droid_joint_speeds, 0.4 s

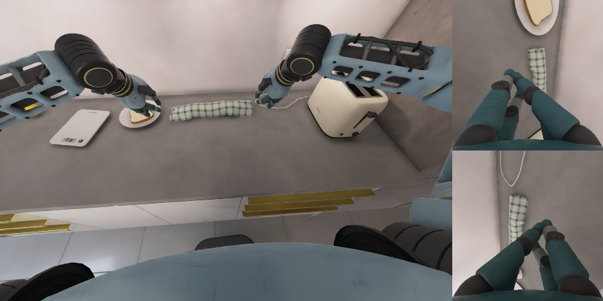R joints 113 55 -105 113 78 -67 -127, 552 -191 212, 53 8 -85, -84 -12 -53, 0, tips 18 20 129, 19 31 141, -19 10 139, -19 -12 140. L joints 99 56 -90 112 74 -74 -129, 552 190 213, 52 -8 -85, 84 -12 53, 0, tips 18 -19 129, 19 -29 141, -19 -12 140, -19 10 139. Torso joints 761. Base. Camera 124 -8 539, 56 -6 -83, -11 -99 0

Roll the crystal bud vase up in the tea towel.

[0.00, -0.01, 0.00, -0.01, 0.01, -0.01, 0.00, 1.00, 0.000, -0.003, 0.003, 0.000, 0.000, 0.000, 0.000, 0.000, 0.000, 0.000, 0.000, 0.000, 0.00, 0.00, 0.00, 0.00, 0.00, 0.00, 0.00, 1.00, 0.000, 0.000, 0.000, 0.000, 0.000, 0.000, 0.000, 0.000, 0.000, 0.000, 0.000, 0.000, 0.000, 0.000, 0.000, 0.000]
